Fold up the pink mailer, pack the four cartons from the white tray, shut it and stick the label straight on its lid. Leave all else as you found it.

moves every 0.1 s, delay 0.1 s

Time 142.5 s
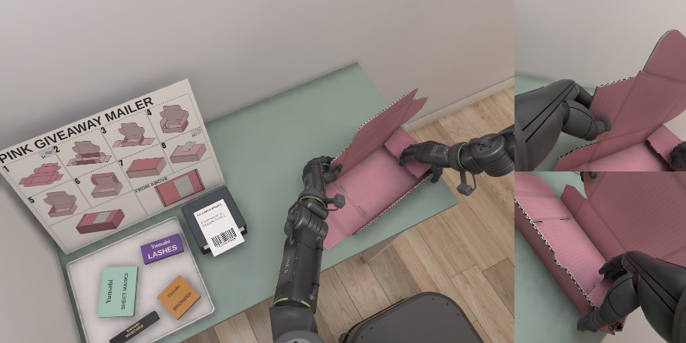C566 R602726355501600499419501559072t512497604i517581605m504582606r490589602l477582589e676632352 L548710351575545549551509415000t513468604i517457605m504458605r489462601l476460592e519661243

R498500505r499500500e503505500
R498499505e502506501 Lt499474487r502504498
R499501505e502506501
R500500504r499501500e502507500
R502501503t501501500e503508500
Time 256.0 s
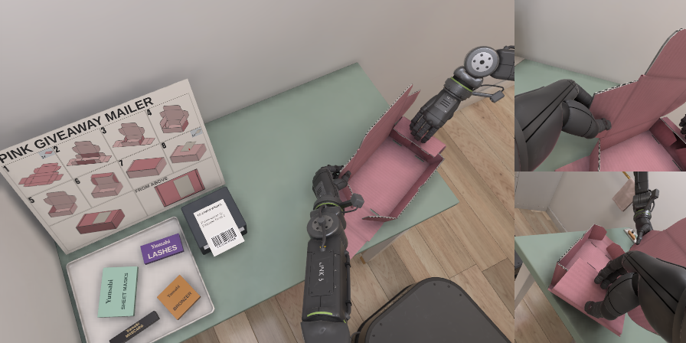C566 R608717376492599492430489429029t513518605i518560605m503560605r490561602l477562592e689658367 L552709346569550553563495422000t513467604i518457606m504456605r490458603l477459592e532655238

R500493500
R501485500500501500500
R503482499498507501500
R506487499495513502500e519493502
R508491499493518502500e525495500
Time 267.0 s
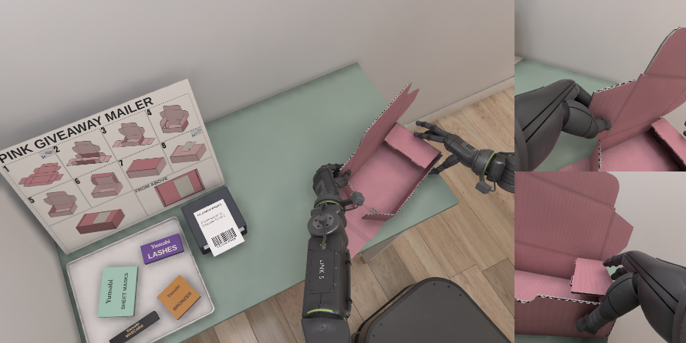C566 R607723364441580513460457581081t514496604i518599600m503622592r494584598l476587586e718696331 L552709347569550553563495422000t513467604i518458605m504457605r490459603l477459592e532655239

R498501501 Lt502465479m499502499
hold
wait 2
Rt499500500i499487505
Rt498500500i500487505
Rt497500500i500483505
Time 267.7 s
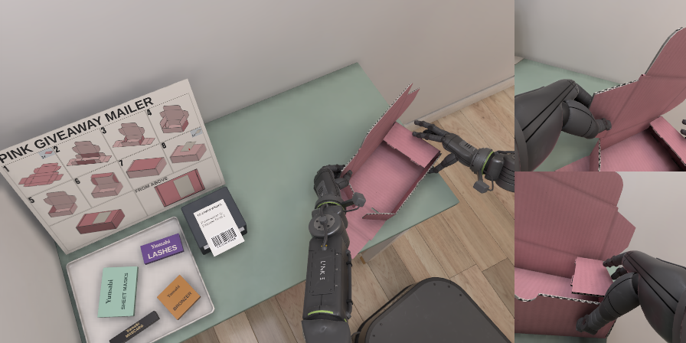C566 R607723365442581513459457581081t513496604i518595602m503622592r494584598l476587586e717696332 L553709347569550553563495422000t513467604i518458605m503457605r490458603l477459592e532656239

Ri502482503
Rt497501500i501482502
Ri501482501
Rt499502500i500482499
Rt501503500i499482497
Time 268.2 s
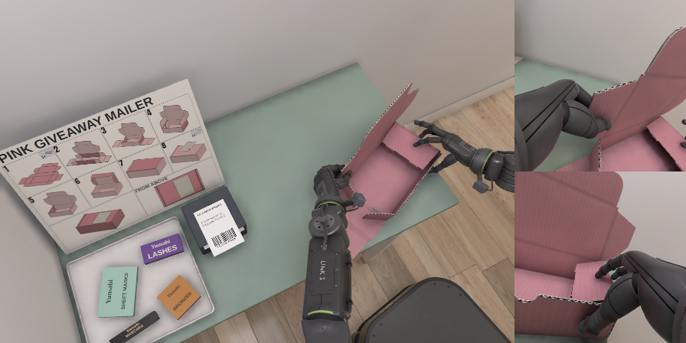C566 R606724365442580514459457581081t510495604i520568607m503622592r494584598l476587586e717696332 L553709347569550553563495422000t513467604i518458605m503457605r490458603l477459592e532656239

Rt503505501i498484497
hold
hold
hold
Rt502501501m500505496r500504500l499503498
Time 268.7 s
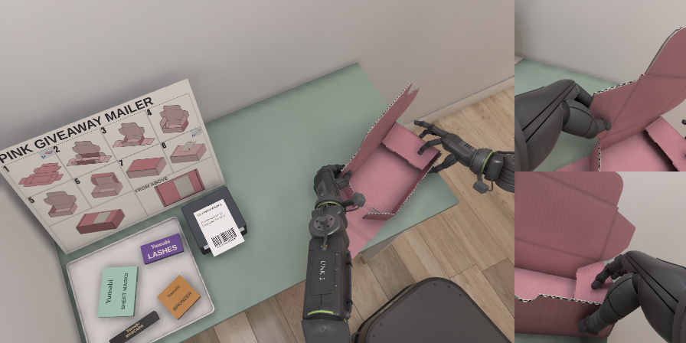C566 R607724365442581513459457581076t511496604i518548605m503622592r495585598l476587586e717696332 L553709347569550553563495422000t513467604i518458605m503457605r490458603l477459592e532656239

R500500500t504501501r500513497l497506496
Rt505503501m500503497r499516495l496505497
Rt505504501r498516493l496505497
Rt504505501r499516491l497505496
Rt504505501r500515490l498505496
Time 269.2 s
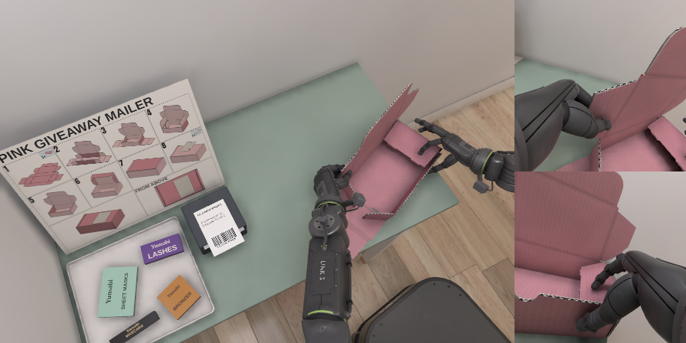C566 R607724365442581513459457581078t513496604i518547604m503627588r493601593l473592583e717696332 L553709347569550553563495422000t513467604i518458605m503457605r490459603l477459592e532656238

Rr500511493l498505496
Rt504505501r500507495l498505496
Rr500505497l498504496
hold
hold
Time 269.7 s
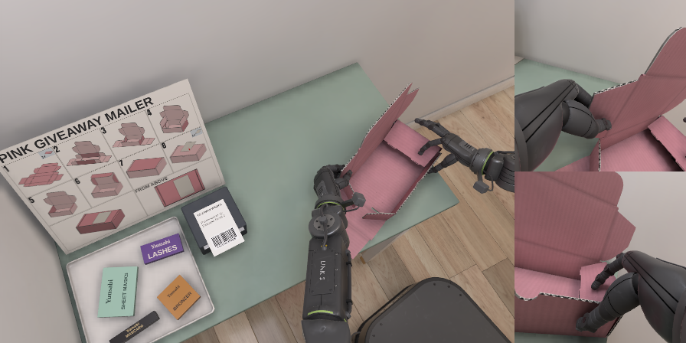C566 R607724365442581513459457580078t514497605i518547604m504627588r493618583l470598578e717696332 L553709347569550553563495422000t513467604i518458605m503457605r490459603l477459592e532656238

hold
R500500502502497496500 L504505499
R499500503504494492500
R499500505506492489500t499501500l499504495 L505505499
R499501504506491488500t500502501 L505505499
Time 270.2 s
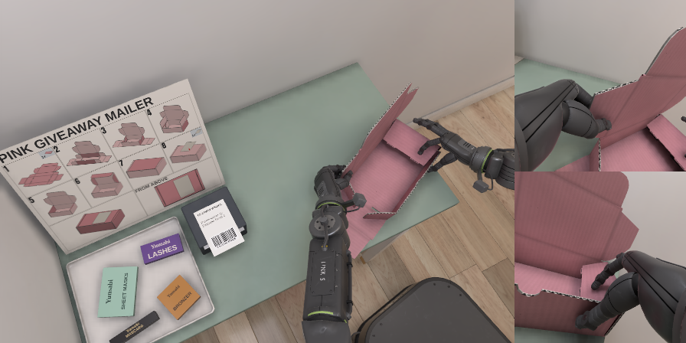C566 R606724365447583513453457577076t516498605i518547604m504627588r492620582l469599577e717695334 L553709346569550553563495423000t513467604i518458605m503457605r490459603l477459592e532656238

R500501504506490488500t499501500l499504495
R500503504505490488500e496483523
R500503505504490488500t498500500
R500504505504491488500
R500504504504491488500
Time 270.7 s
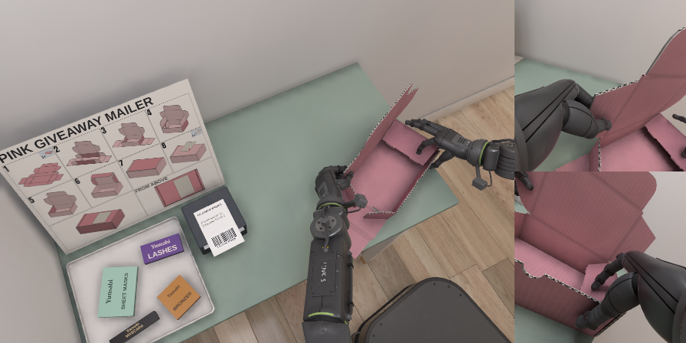C566 R606725367460591514435461565076t514498605i518546604m504627588r492620582l469602574e715688343 L553709346569550553563495423000t513467604i518458605m503457605r490458603l477459592e532656238

R499505503504491488500
R499505502503491488500
R499505502503491488500
R500503501502494492500
R500501501501497496500
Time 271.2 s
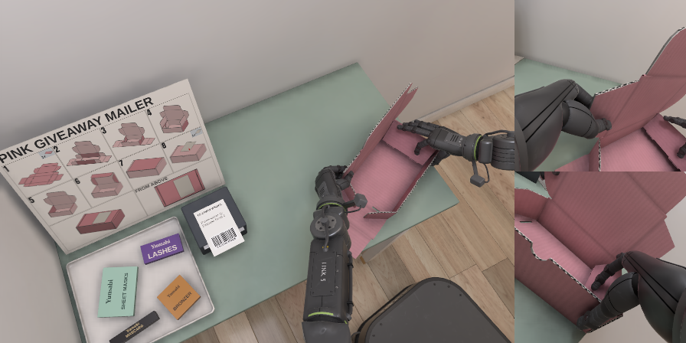C566 R606727368475596515421471554076t513498605i518546604m504627588r492620582l469602573e711683350 L553709346569550553563495422000t514467604i518458605m503457605r490459603l477459592e532656238

Rt499500500
hold
Rt498500500
Rt499497499
Rt499487496 Lt501464478m501503498r500504498
Rt499481493
Rt499489496
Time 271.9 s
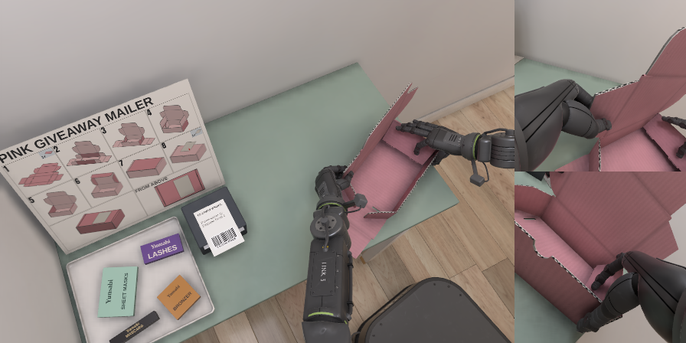C566 R606727368477596515419472552081t512493604i518547604m504627588r492620582l469603573e710682351 L553709346569550553563495422000t513467604i518458605m503457605r489458603l477459592e532656238

R501500500t500498499
hold
Lm500502499
hold
Rt500501500
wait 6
R502501501500495500500
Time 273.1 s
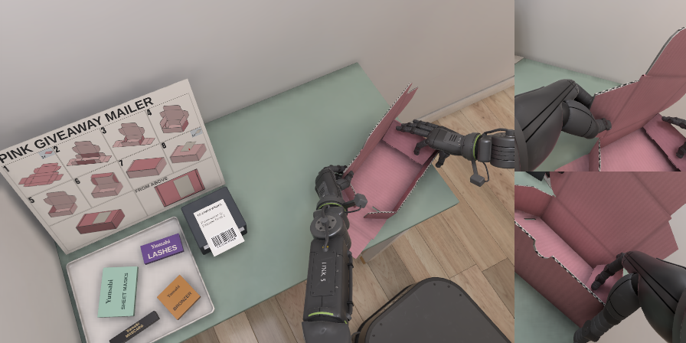C566 R606727368477596515419472552081t511485600i518547604m504627588r492620582l468603572e710682351 L553709346569550553563495422000t513467604i518458605m504456605r489458602l477459592e532656238

R502501502500490501500
R503501503501487501500
R503500504501486501500
R502500503500482501500
R501500503499479501500
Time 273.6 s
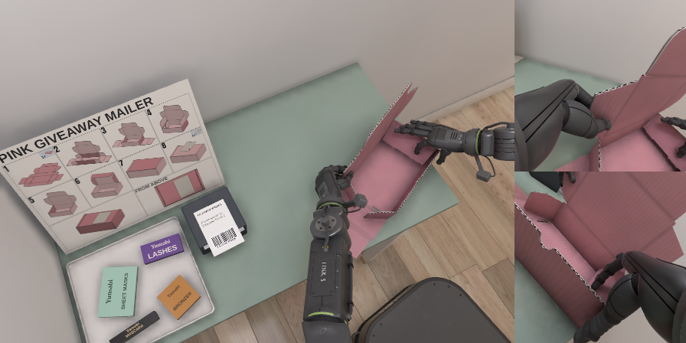C566 R607727368474596512412471538081t511485600i518547604m504627588r492620582l468603572e712678353 L553709346569550553563495422000t513467604i518458605m504456605r489458602l477459592e532656238

R500500503499477500500
R500500504500477500500e487457526
R500500504500478500500t499501501e480450528
R499500503499481500500t494504501e471442528
R498501502499484499500t497502501
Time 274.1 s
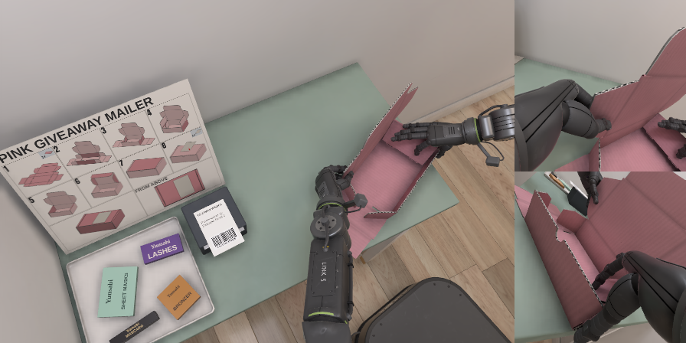C566 R606727369471596502405471506081t511485601i518547604m504627588r492620582l468603572e709663362 L553709346569550553563495423000t513467604i518458605m504456605r489458602l477459592e532656238

R499501505500487498500t497505501e440426522
R502500508501487497500t497508502e436432513
R502500509501486497500t496512502e448452504
R501499506501483497500t495512502e462474500
R499500504501480496500t498507501e472490498 Le502502501
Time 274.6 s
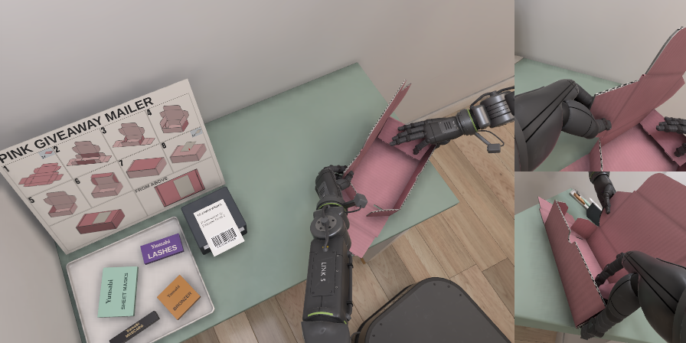C566 R606728371472596496405472485081t504494603i518548604m504627588r492620582l468603572e688637370 L553709346569550553563495422000t513467604i518458605m504456605r489459602l477459592e531656238

R498501502501478496500t501499500e475498498
R498502502501477496500t500493498
R498502502501477496500t498488496
R497501502501477496500t495486494e478508495
R497501501501477497500t495488494e479513496
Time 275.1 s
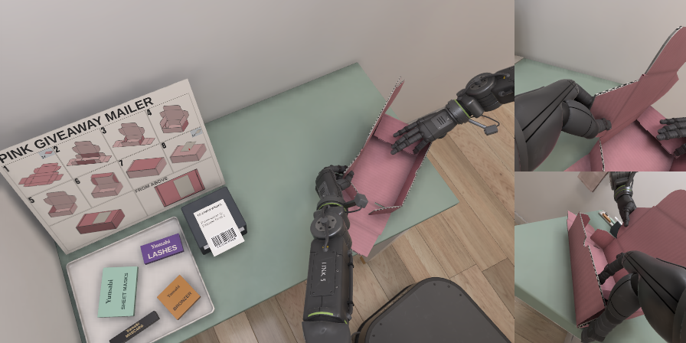C566 R605728372480597490414477454081t503487600i518547604m504627588r492620582l468603572e677635369 L554709346569550553563495422000t513467604i518458605m504456605r489459602l477459592e532656238

R497501501501477497500t495495496e481515495
R498501501501483498500t497504501
Rt498509503
hold
hold
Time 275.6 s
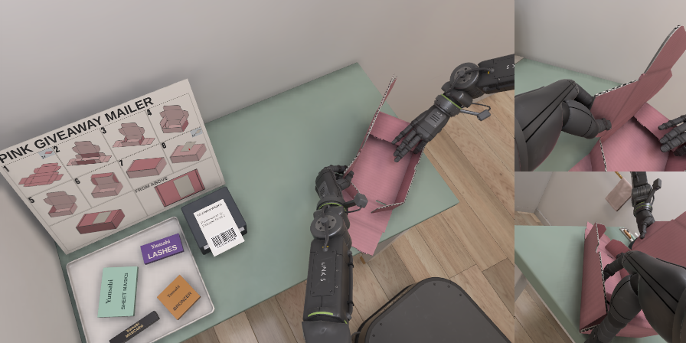C566 R604729372486598487428480434081t500480596i518547604m504627588r492620582l468603572e671639368 L553709346569550553563495423000t513467604i518457605m504457605r489459602l477459592e532656238

Rt500501501m500498503r497499502
Rt504494498m500487511r495491509l504494506
Rt503494498m499485512r497486512l506492508
R499500499m499484511r499485511l504492508
Rt499499499i500501500m499483509r499484509l501487509
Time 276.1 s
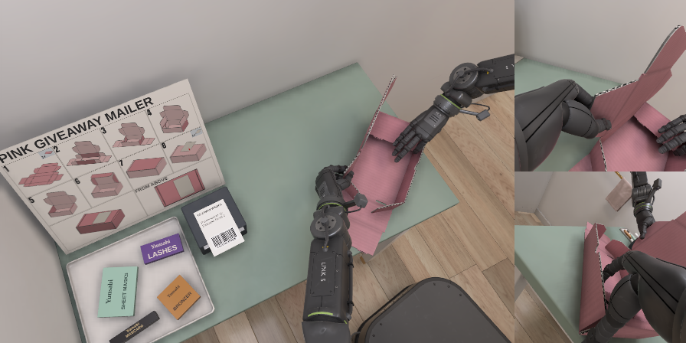C566 R604728372486598487428480433081t504477596i518546604m503614599r488609592l473595581e671639368 L553709346569550553563495423000t513467604i518457606m504457605r489459602l477459592e532656238

Rt498499499m499482508r497483508l496485509
Rm499482506r497483506l496484508
Rt498499499m499481505r499482504l498484506
Rt499499499m500481503r501482503l502485504 Lt500464478m500502500
Rm501481501r502483501l504487502
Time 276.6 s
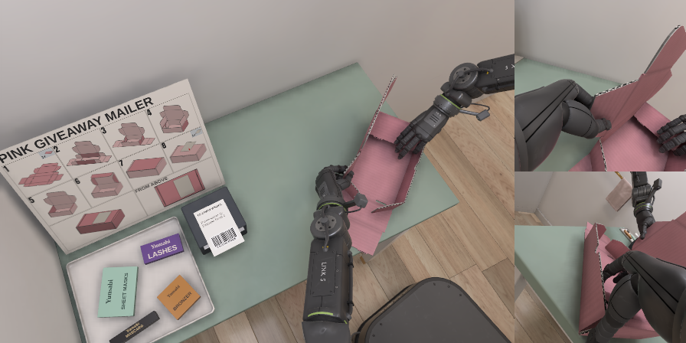C566 R604728372486598487428480433079t501475594i518546604m502585610r486582603l470572593e670639368 L554709346569550553563495423000t513467604i518457606m504456605r489459602l477459592e532656238

Rt500500499m501481499r502484500l503492501
Rt498501499i500499500m501482498r502486500l502493500
hold
R500500500500499500500t509512510i500502502m500485496r501496499l503507498
R502500505500494500500t514517512i500499501m500485496r501494499l503506498e497511499
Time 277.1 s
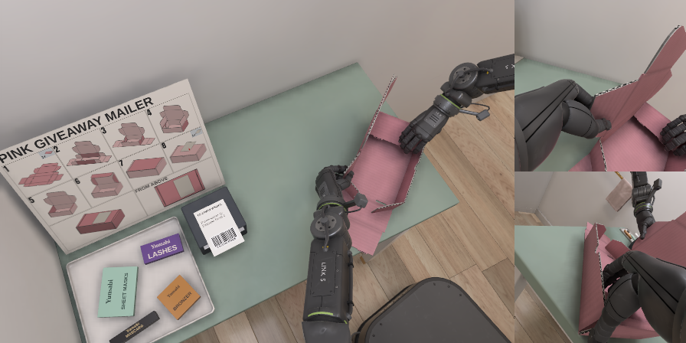C566 R604728372486598487428480433067t499473591i518546604m503559609r489560604l474559594e670639368 L554709346569550553563495423000t513467604i518457606m504457605r489459602l477459592e532656238

R504501511500488500500m500492497r501492499l502505498e494518496
R507501515501484500500i500495500l501499499e491523495
R508501516501484500500t502502501r500494500l500496500e488524493
R509500513500489500500t501510502i499499499m501493497r500499499l500492500e491520495
R507500509499494501500t500514503i499496497m501493497r500498499l500488500e495516496
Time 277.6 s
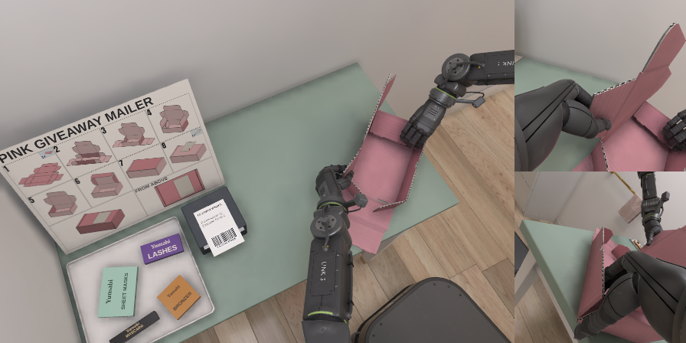C566 R606729377488598484442481421047t512490603i518547606m503552607r490552603l477563592e668646366 L554709347569550553563495422000t513467604i518457606m504456605r489459602l477459592e532656238

R506500507498498501500l500485500e499513496
R506500506498500501500t500508501i500495498m500493498r500499500l500486500e500513498
R505500505498501501500t500505501i500495499
R504501504498501502500t500505500r500499500l501497499
Ri500496499l501496499
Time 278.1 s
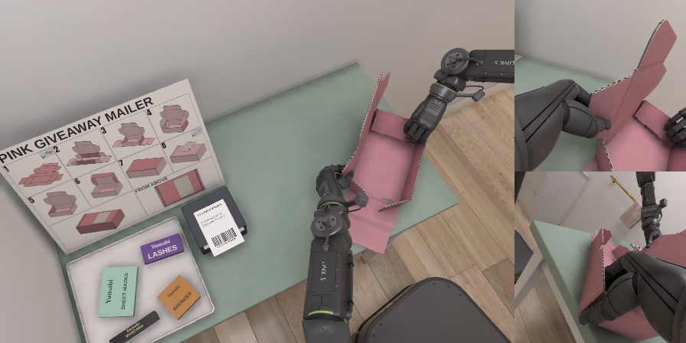C566 R607729379487597481445477420029t512504606i518544605m503546605r490551602l476547593e667651365 L554710347569550553563495422000t514466604i518456606m504456606r489460602l477459592e532657238

R502500501t501504500 Li497529482m500503498r501503499
Rt501504500m500496498r500499500
hold
Rl501495498
Rr500499500
Rt501505500i499496499
Rl500496499
Rr500499500
Rt501506500m501496499
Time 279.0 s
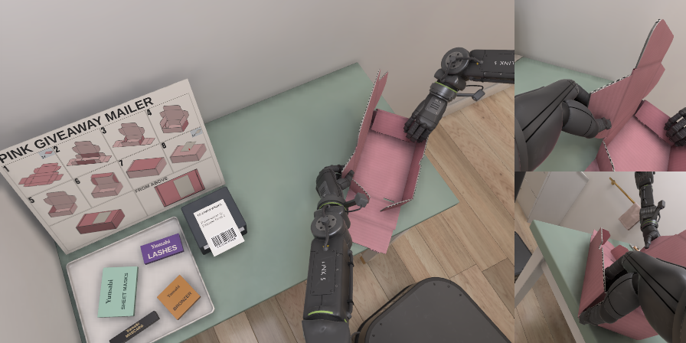C566 R607729380486597480446476420027t512504605i517542605m503546605r490549602l475547593e667653364 L554710347569550553563495423000t514466604i518456606m503457605r489460602l477459592e532657238

hold
R502500500t501507500i500496499m500495499r500499500 L500502498
R504500496500503500500 L499502499500501500500
R505500492500505500500e517496507 L498502499500502500500
R506500487499507500500t501509500i500495499m500494498r500499500e525494508 L496501500500503501500
R505499483499509500500e527493508 L494501501500503501500
R504499480500510500500t501510500 L492501502500503501500
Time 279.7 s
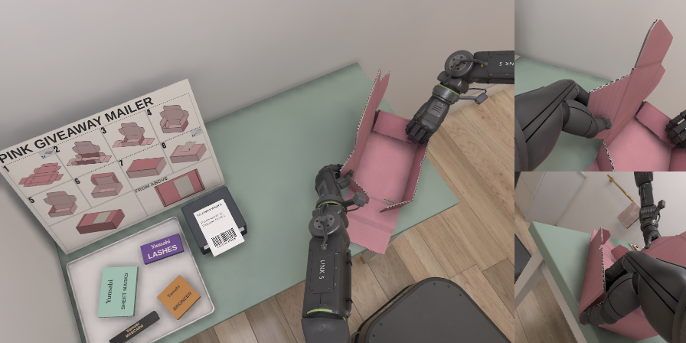C566 R608729378486597481443476422026t512504605i517540605m503544606r490548602l476546593e672651366 L554710347570550552561495421000t514466604i518456606m503457605r489460602l477459592e532656239

R503499477500510500500 L491501502500503500500
R502499475500511500500 L491501502500504500500
R501499473499511500500 L491501503500504501500
R500499473499512500500 L491501504500504501500
R499498473499512501500t500510500i500499500r500499500l499499500 L491501504500504501500
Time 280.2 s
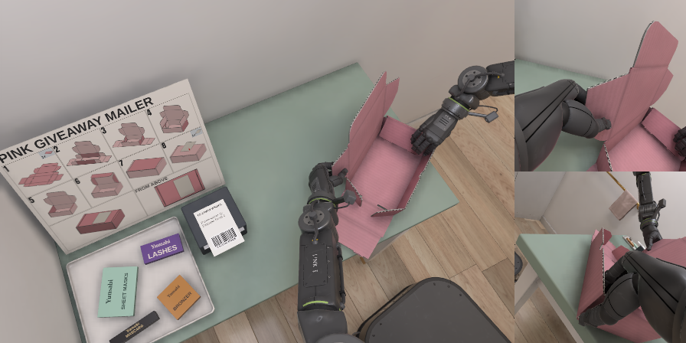C566 R609729368483597483431476431025t513502605i517538604m503542605r490547602l476544592e683646369 L550710348572550548557495418000t514466604i518456606m503457605r489460602l477459592e531653242

R498499474500511501500t499508500i500501500m501497499 L492501504500504500500
R497499474500510500500i500499500 L493500504500503500500
R495500475500509500500t499509500r500499500l502498500 L494500504500503500500
R495499477500509500500t498510500 L495501503501503501500
R495500480499508501500t498512500i500498499m500497498 L496501503
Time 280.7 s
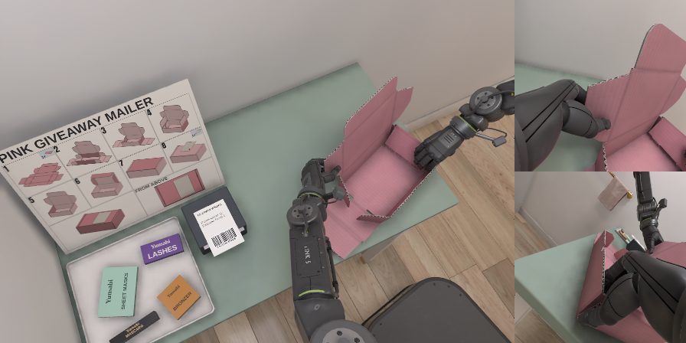C566 R608729357481597486421476444026t514502605i517539604m503542606r490546602l476543592e689643370 L546710350575550544553496415000t513466604i518456606m503457605r489460602l477459592e532651247

R496500484499506501500r500499499l500499499 L497501503500502500500
R497500490
R498500495500501500500t497513500 L500501501500501500500
Rt497512500m501497499
hold
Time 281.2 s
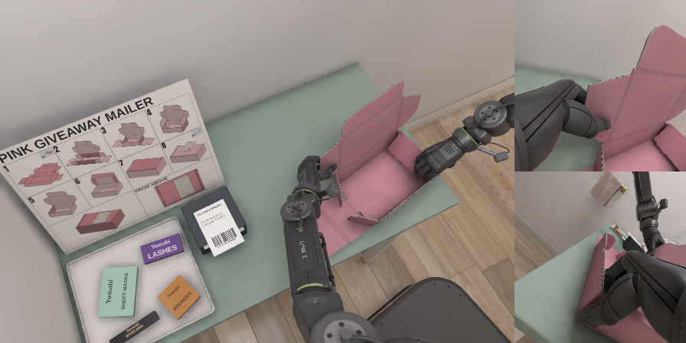C566 R607729351479597487416476451025t514502605i518538604m503541605r490545601l477541591e689643370 L545710351576550542550496414000t513466604i518456606m503457605r489459602l477459592e532651249

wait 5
Rt496512500
hold
L503503499
L505504498500499500500
L506504497501496500500
L507504496501493501500
L508505495502492501500
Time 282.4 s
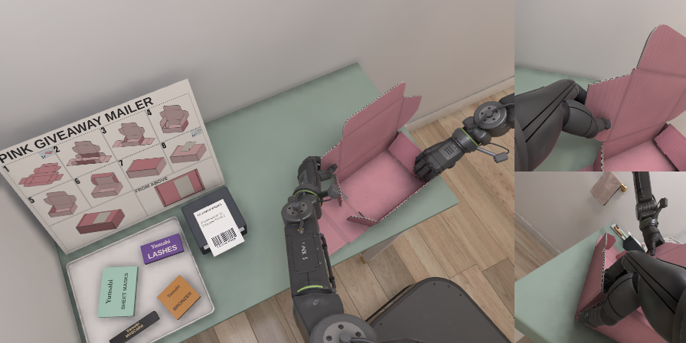C566 R607729351479597487416476451025t514502605i518538604m504541605r490545601l477541591e689643370 L545710351575550543552497414000t513466604i518456606m503457605r489459602l477459592e532652248

L508505495501493501500
hold
Lt506463475i498524487m501509494r502507497
hold
hold
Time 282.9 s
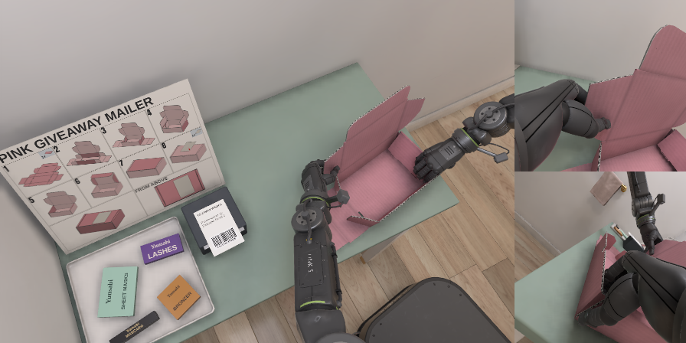C566 R607729351479597487416476451025t513502605i518538604m504541605r490545601l477541591e689643370 L546710349570551551559500419000t514465604i518456606m504456605r489458603l477459592e532655243

hold
Rt499499500i500501500m500499500
Rt499494500i499500500m500499500 Lt503465476i498526486
Rt498494499i500499500
Rt498494499i500499500m500500499
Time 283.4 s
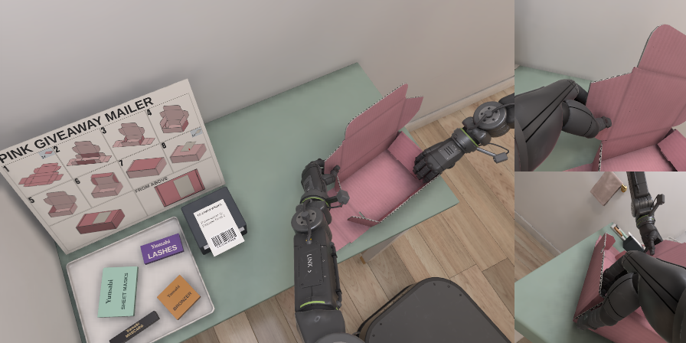C566 R606729351479597487416476451030t513497604i517539604m504541606r490545601l477541591e689643370 L546710350570550551559500419000t515464604i518455606m506456604r489459603l477459592e532655242

Rt498494499
Rt498494499
Rt500495499
Rm500500501
Rt501497499
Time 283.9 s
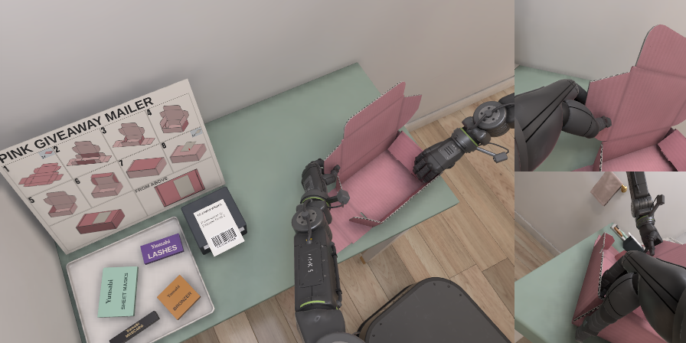C566 R606729351479597487417476451040t511488602i518538604m504541605r490545601l477541591e689643370 L546710350570550551559500419000t516464603i518455606m506456604r489460603l477459592e532655243

Rt502498499
Rt501499500
Lt502465477i497527485
Rt499500500
hold
R500499501
R499499502500499500500t500501501
